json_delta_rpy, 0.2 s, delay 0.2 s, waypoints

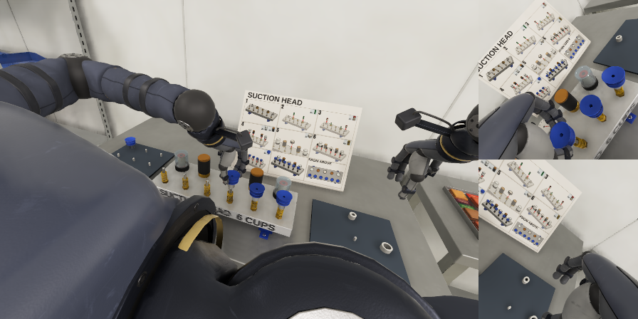R 490 -442 207, 0 0 -100, 100 -2 0, 52, tips 15 13 124, 24 80 126, 6 80 126, -10 40 66, -21 39 60. L 442 -66 146, 0 0 -100, -93 36 0, 29, tips 16 -23 124, 24 -67 125, 7 -67 125, -10 -43 56, -22 -42 51. Base. Camera 20 -189 489, 81 21 -55, 30 -95 8

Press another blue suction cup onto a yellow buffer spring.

{"right": {"position": {"x": -0.4, "y": -0.1, "z": 0.4}, "thumb": {"thumb_x": 0.1, "thumb_y": -0.3, "thumb_z": 0.0}, "index": {"index_x": 0.0, "index_y": 0.6, "index_z": 0.0}, "middle": {"middle_x": 0.0, "middle_y": -0.4, "middle_z": 0.0}, "ring": {"ring_x": 0.0, "ring_y": 0.0, "ring_z": -1.0}, "little": {"little_x": -0.2, "little_y": -0.1, "little_z": -0.6}}, "left": {"position": {"x": 0.4, "y": 1.8, "z": -3.0}, "rotation": {"roll": 0.1, "pitch": 0.0, "yaw": 0.1}, "grip": 0.15, "thumb": {"thumb_x": 1.3, "thumb_y": -21.1, "thumb_z": -5.7}, "index": {"index_x": -1.6, "index_y": 10.7, "index_z": -2.7}, "middle": {"middle_x": -0.4, "middle_y": 10.5, "middle_z": -3.8}, "ring": {"ring_x": -0.3, "ring_y": 0.6, "ring_z": 0.2}, "little": {"little_x": 0.4, "little_y": 0.0, "little_z": 0.0}}}
